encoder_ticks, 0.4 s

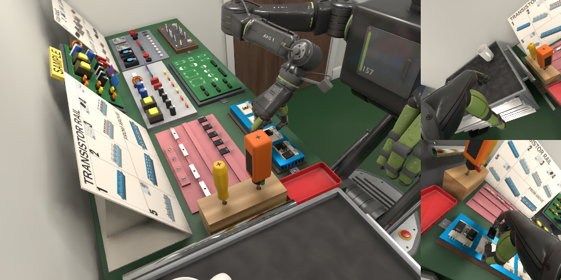R joints 96 34 -92 129 58 -94 99, 413 -75 855, 1 1 -100, 100 -7 1, 25, tips 17 19 107, 16 73 107, 6 45 64, -10 42 57, -22 41 52. L joints 102 50 -46 97 76 -116 38, 458 289 1123, 0 0 -100, -100 0 0, 96, tips 15 12 123, 21 -106 124, 4 -106 125, -13 -107 122, -28 -104 102. Torso joints 271. Base. Camera 814 425 1431, -30 -67 -68, -87 49 -10
3144,2431,1003,3521,2709,980,3176,25,17,19,107,16,73,107,6,45,64,-10,42,57,-22,41,52,3213,2613,1524,3152,2913,733,2481,96,15,12,123,21,-106,124,4,-106,125,-13,-107,122,-28,-104,102,271,0,0,2048

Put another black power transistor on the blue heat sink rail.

3127,2423,993,3565,2694,957,3218,10,17,22,106,17,70,106,6,45,64,-11,42,57,-21,41,52,3212,2614,1524,3152,2913,733,2482,96,15,12,123,21,-106,124,4,-106,125,-13,-107,122,-28,-104,102,272,0,0,2048
